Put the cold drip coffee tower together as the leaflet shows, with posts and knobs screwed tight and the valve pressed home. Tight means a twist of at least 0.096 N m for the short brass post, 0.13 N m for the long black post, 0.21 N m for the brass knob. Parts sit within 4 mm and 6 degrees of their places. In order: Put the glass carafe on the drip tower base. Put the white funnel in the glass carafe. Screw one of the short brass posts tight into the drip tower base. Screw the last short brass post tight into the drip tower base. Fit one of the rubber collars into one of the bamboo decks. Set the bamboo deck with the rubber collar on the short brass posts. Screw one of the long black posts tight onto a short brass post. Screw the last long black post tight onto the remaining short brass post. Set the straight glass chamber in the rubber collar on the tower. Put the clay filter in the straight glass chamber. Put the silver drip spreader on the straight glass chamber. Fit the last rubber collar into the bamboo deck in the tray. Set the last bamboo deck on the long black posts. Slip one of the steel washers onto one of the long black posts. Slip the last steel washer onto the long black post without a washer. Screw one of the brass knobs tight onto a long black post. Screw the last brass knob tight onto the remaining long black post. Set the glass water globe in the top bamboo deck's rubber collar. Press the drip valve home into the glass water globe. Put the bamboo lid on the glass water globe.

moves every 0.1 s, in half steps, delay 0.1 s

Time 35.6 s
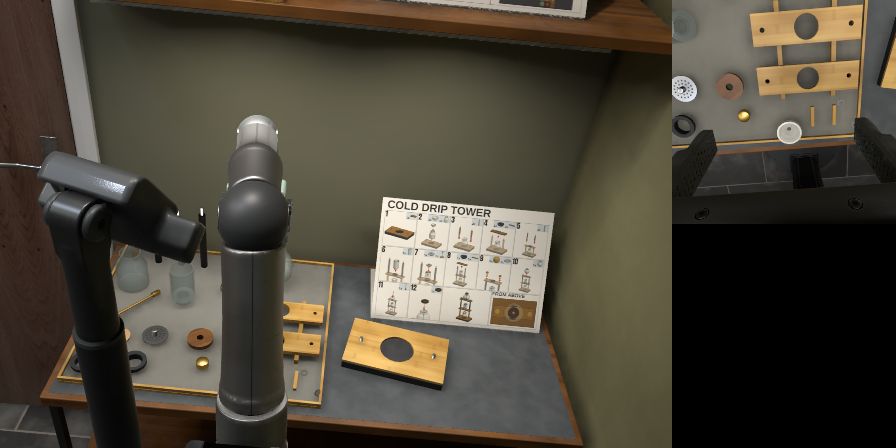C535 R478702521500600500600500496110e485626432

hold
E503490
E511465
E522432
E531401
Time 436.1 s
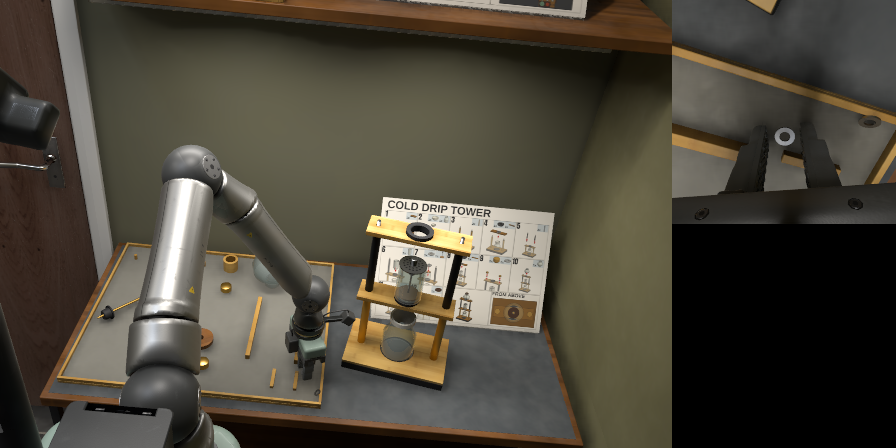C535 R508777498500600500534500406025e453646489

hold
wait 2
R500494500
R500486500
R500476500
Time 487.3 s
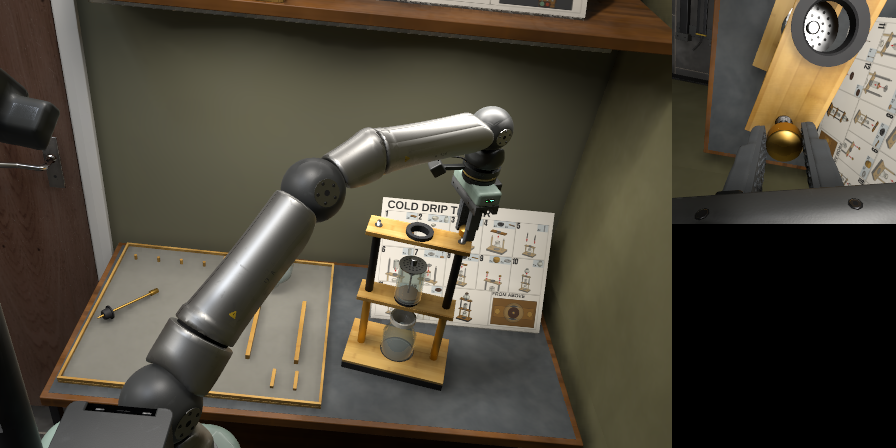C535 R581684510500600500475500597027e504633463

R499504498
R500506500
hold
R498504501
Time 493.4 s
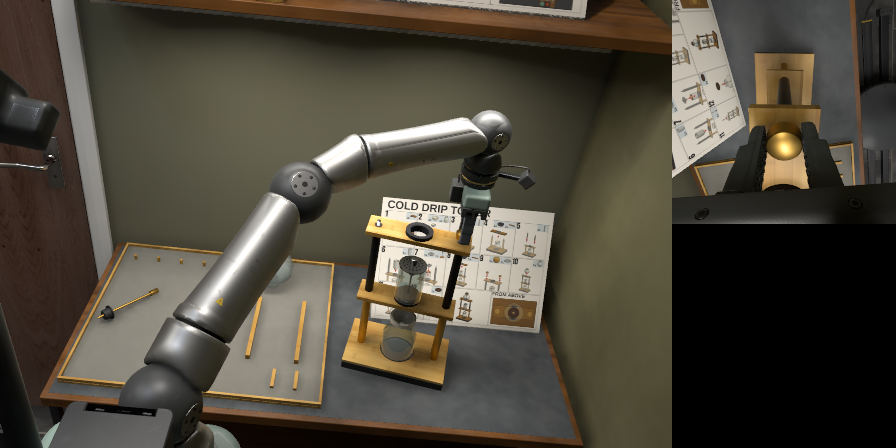C535 R581686510500600500477500403027e500642474

R499502502500596500500
R499502502500594500500
R499502502500594500500
R499502504500596500500e498512509
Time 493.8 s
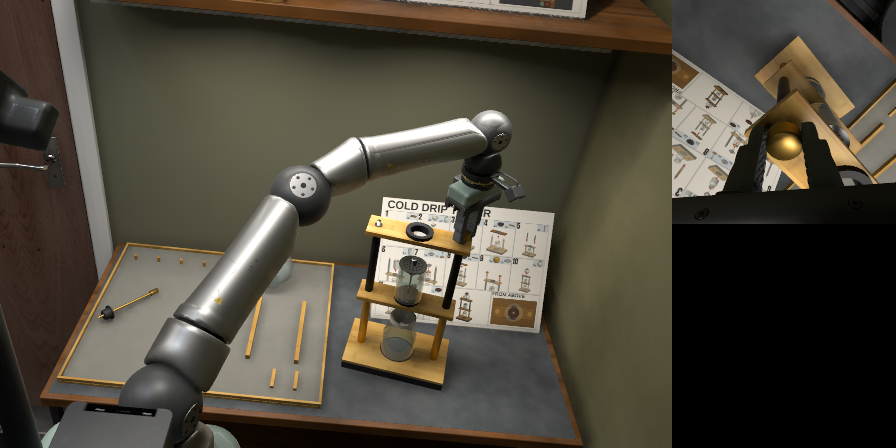C535 R581686510500600500418500442027e500644475

R499502504500596500500
R499502504500594500500
R501502504502594499500
R501502504502594499500e498512507
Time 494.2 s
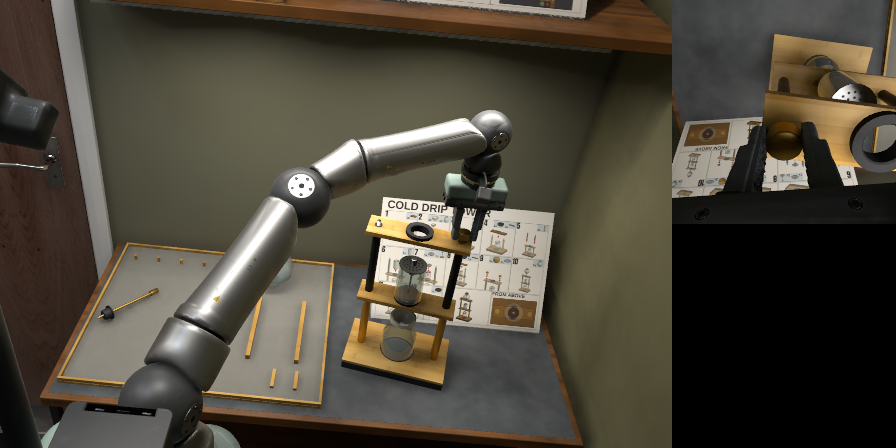C535 R581686510500600500401500511027e500646476

R501502504500592500500
R501502504500576500500
R501502504500554500500
R501502504500528500500
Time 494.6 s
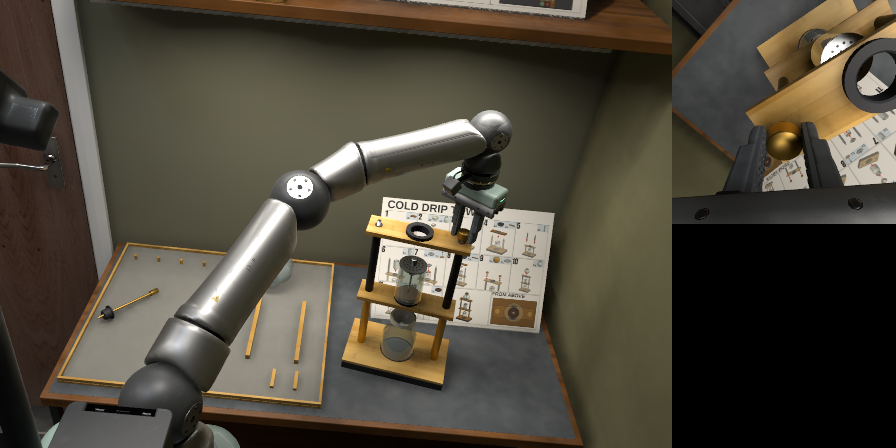C535 R581686510500600500428500569027e500647477

hold
hold
R503502503502502499515
hold
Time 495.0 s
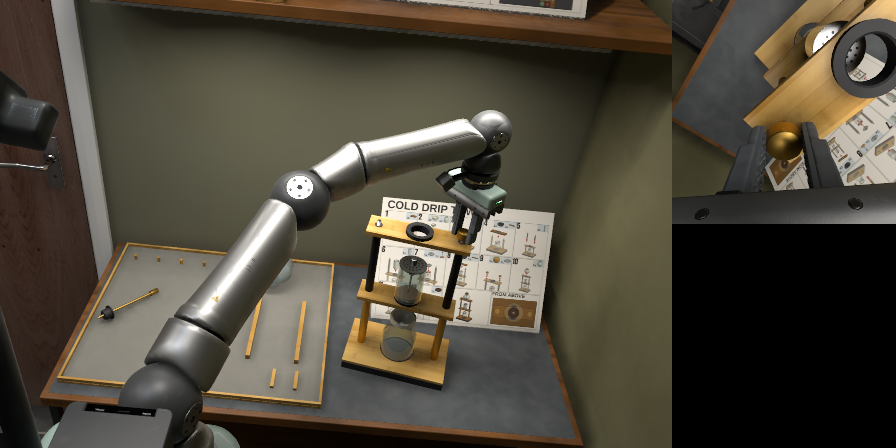C535 R581686510500600500437500578027e500648477

hold
R499498498
R499498498499496498500
R500500500499478498500
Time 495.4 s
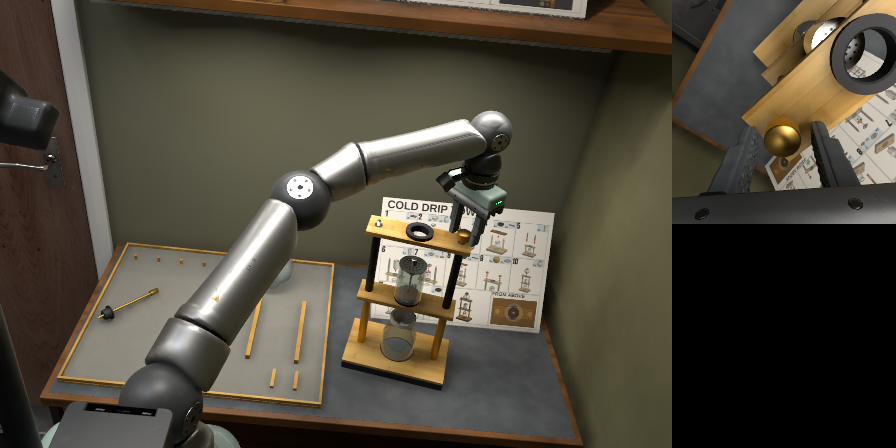C535 R581686510500600501438499578042e500648477

R500500500500456500500
R500500500500430500500e503500497
R500500500500410500500
R500500500500402500500
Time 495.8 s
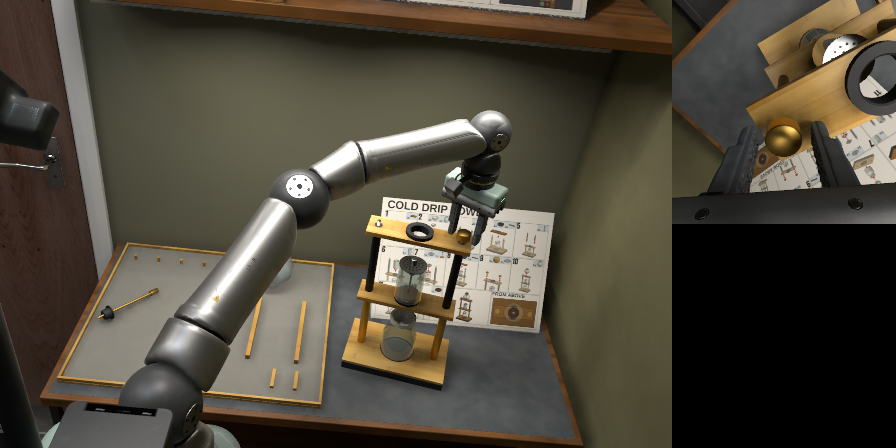C535 R581686510500600501421500561042e499647477

R501500498500400500500
R501500498500400500500e499494498
R500500500500400500500
R500502500500400500500
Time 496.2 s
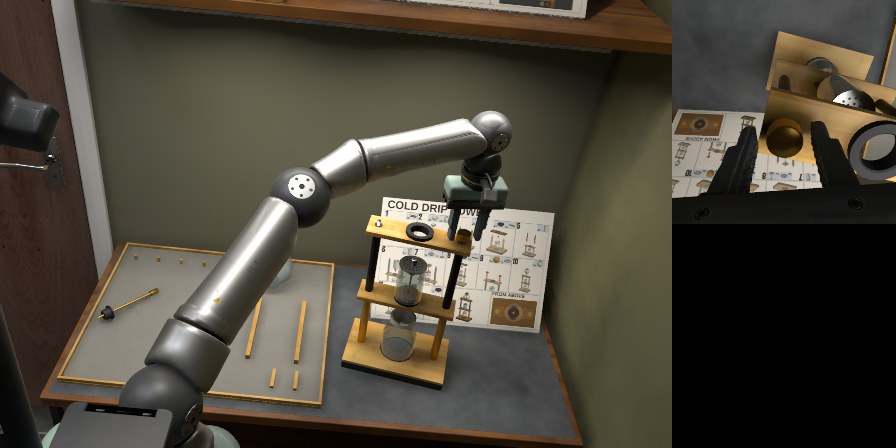C535 R581686510500600501402500481042e499645476

R500500500500400500500
R500500500500400500500
R500500500500400500500e499494496
R500500500500400500500
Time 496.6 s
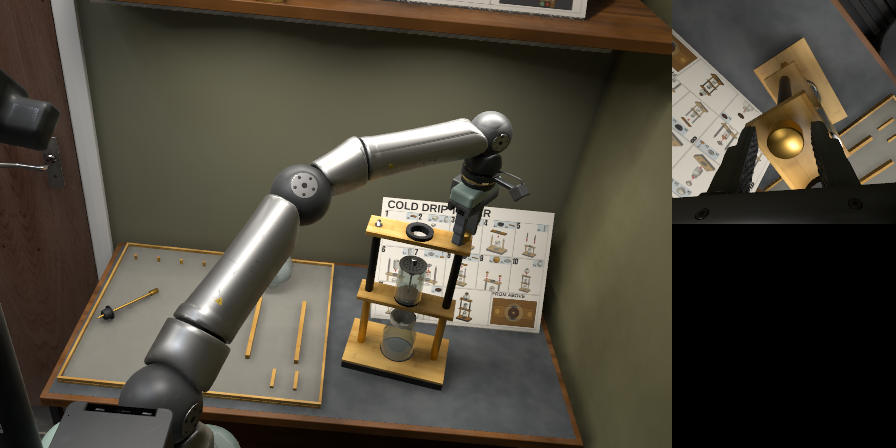C535 R581686510499600501442500418042e500643474

R500500500500400500500
R500500500500400500500
R500500500499400498500e500492494
R500500500499398498500
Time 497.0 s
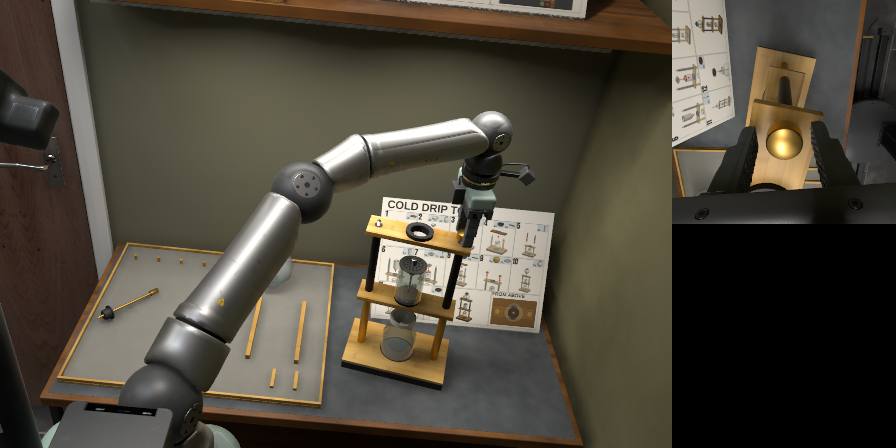C535 R581686510499600500515500401042e500641472

R498500501500400500500
R499498498500400500500e504492493
R500500500500400500500
R500500500500400500500
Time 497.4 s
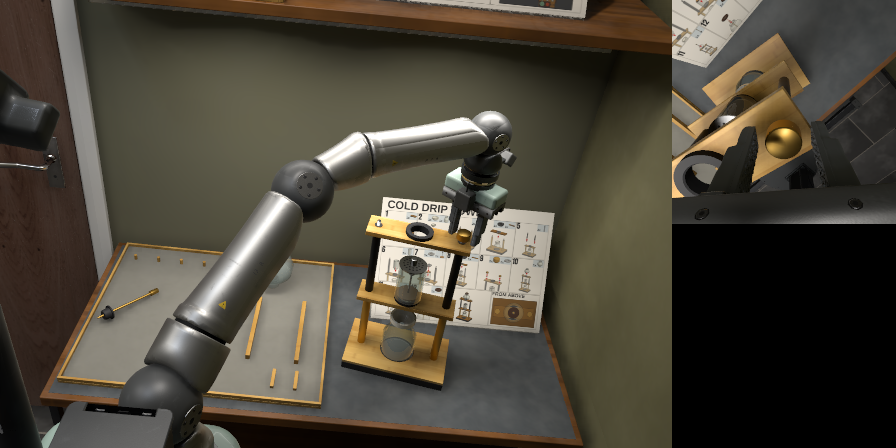C535 R581686510500600500573500432042e500639471

R500498500500400500500
R500498500500400500500e502492493
R501500502500400500500
R500502500500400500500
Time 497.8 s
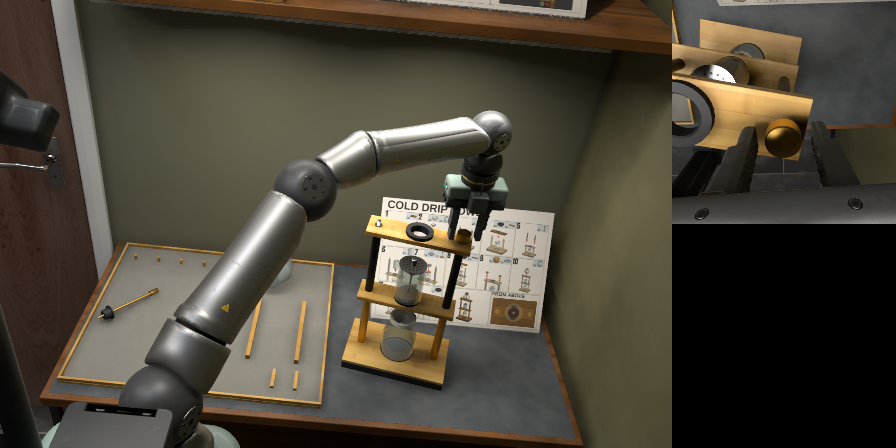C535 R581686510500600500599500512042e501637469

R499500498500400500500
R500500500500400500500
R500500500499400498500e502494493
R502500499500400500500
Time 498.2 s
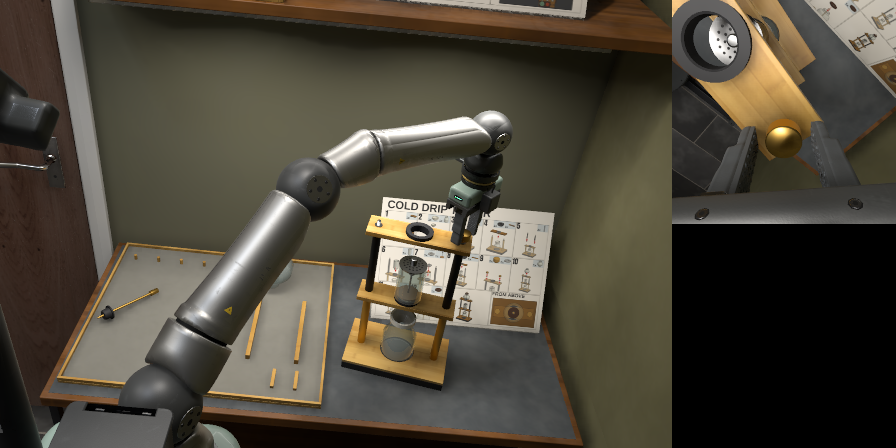C535 R581686510500600500563500577042e503635466

R498498501500402500500
R500500500502420499500
R500500500502444499500
R502500499500470500500
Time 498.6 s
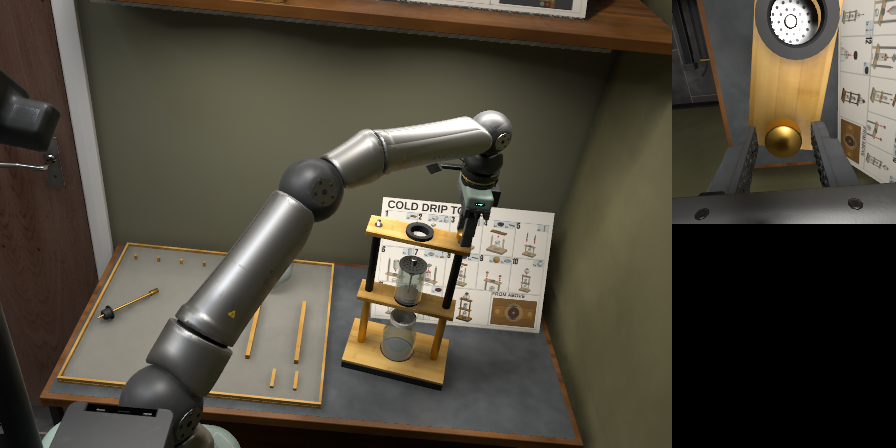C535 R581686510500600500498500600042e504633464

hold
hold
R500502500500500500493
hold
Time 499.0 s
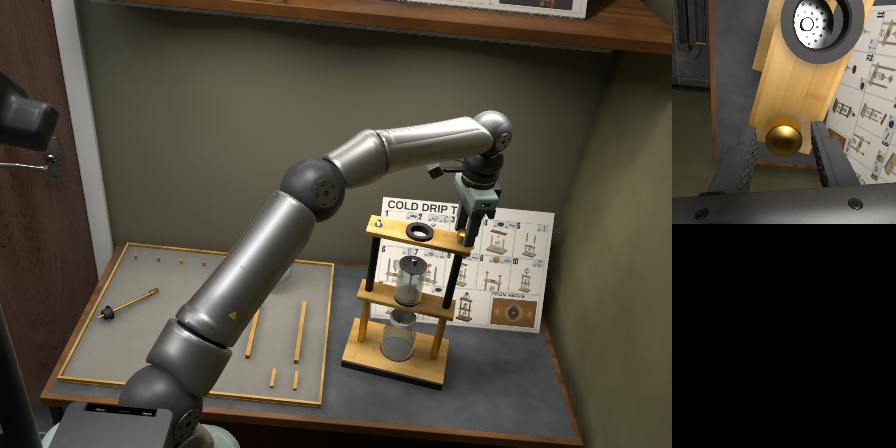C535 R581686510500600500485500599042e504633463

R500500500500500500493
R500500500500502500493
R500500500500502500493
R500500500500500500493
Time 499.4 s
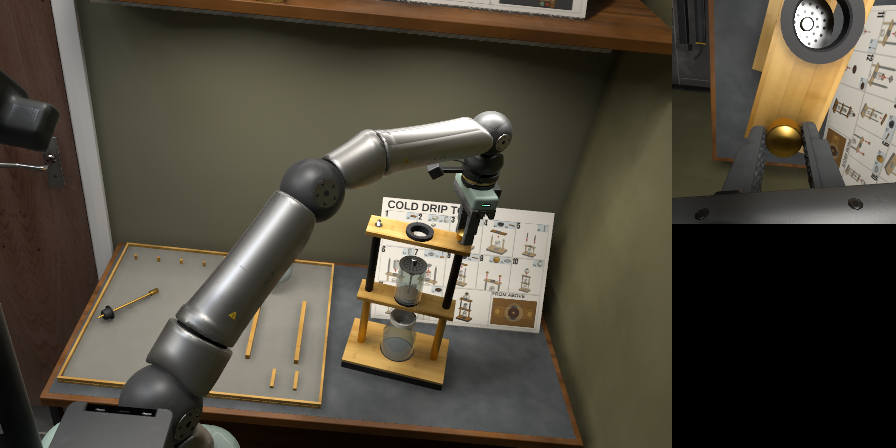C535 R581686510500600500485500599028e504633463

hold
R500500500500500500493
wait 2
R500500500500520500500e494504510
R500500500500544500500
R500500500500566500500
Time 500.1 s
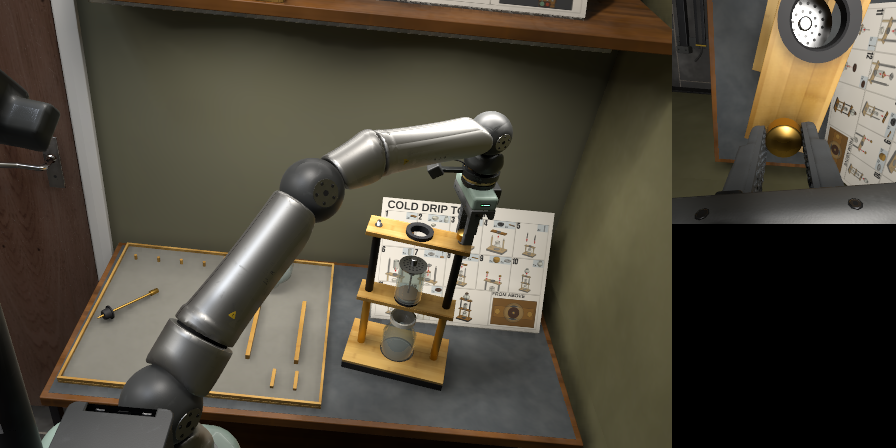C535 R581686510500600500491500600027e504633464

R500500500500584500500
R498500501500592500500
R500500500500594500500
R500500500500594500500
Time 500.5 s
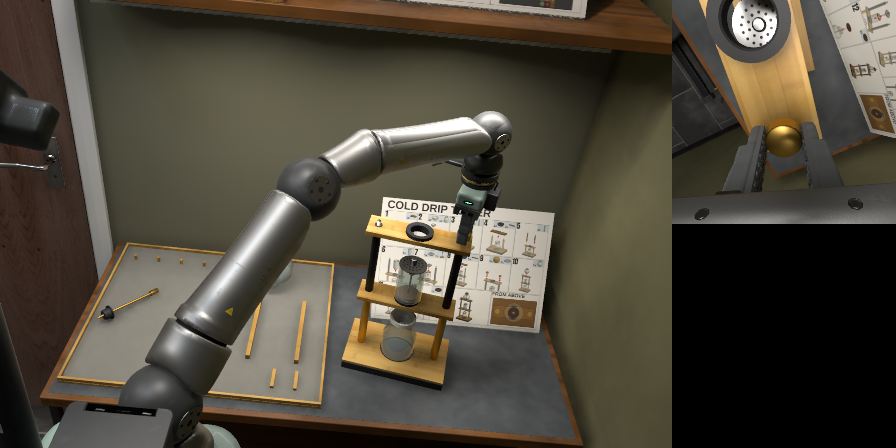C535 R581686510500600500549500587027e502634466

R501500502500594500500e495512514
R501500502500594500500
R501500502500594500500
R501500502500594500500
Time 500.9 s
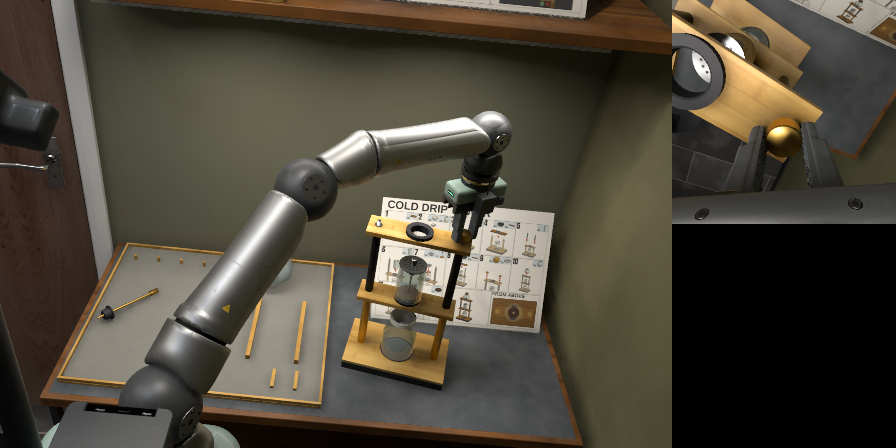C535 R581686510500600499594500533027e502636468

R501500502500594500500e495510512
R501500502500594500500
R501500502500594500500
R500500500502594499500
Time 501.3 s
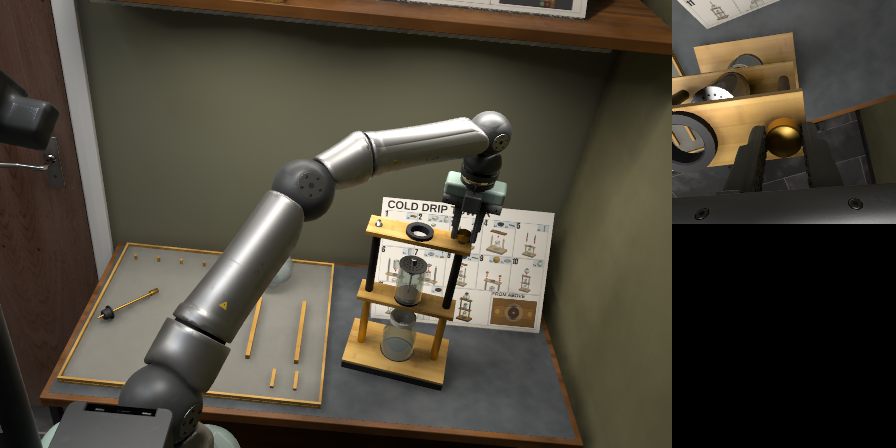C535 R581686510500600499596500471027e501638470

R501500502502590499500e496512509
R502500501500572500500
R502500501500552500500
R502500499500530500500
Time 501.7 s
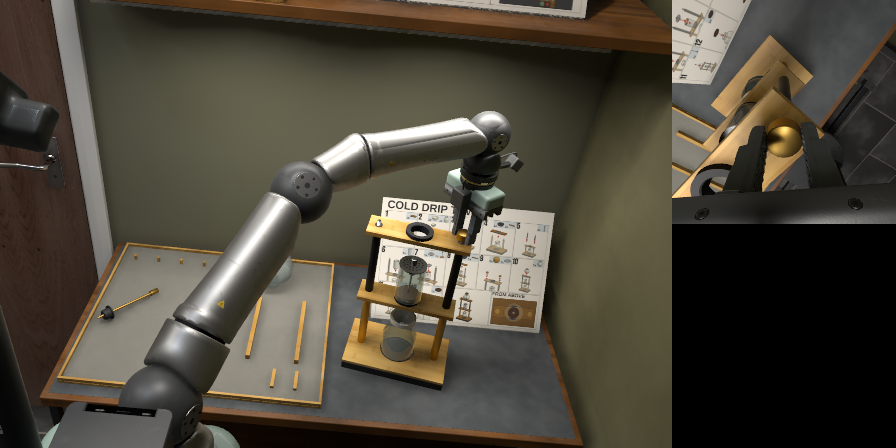C535 R581686510500600500556500417027e500640472

hold
hold
R502500501500518500500
R502500501500542500500
